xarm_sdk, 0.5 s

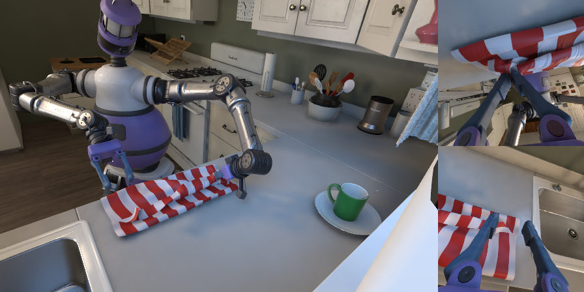R 593 261 1036, 59 64 -50, 73 -68 0, 46. L 394 527 958, -52 -53 -67, 71 -71 0, 2. Camera 1100 587 1471, -87 -9 -49, -14 99 7
right.set_servo_cartesian([592.7, 261.2, 1035.8, 179.8, -60.1, 47.4])
right.set_gripper_position(391)
left.set_servo_cartesian([394.4, 527.4, 957.9, 179.8, 48.0, 44.8])
left.set_gripper_position(15)

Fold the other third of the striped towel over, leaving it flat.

right.set_servo_cartesian([587.3, 282.7, 992.5, 179.9, -59.8, 47.4])
left.set_servo_cartesian([394.5, 527.4, 958.0, 179.8, 48.0, 44.8])
left.set_gripper_position(3)
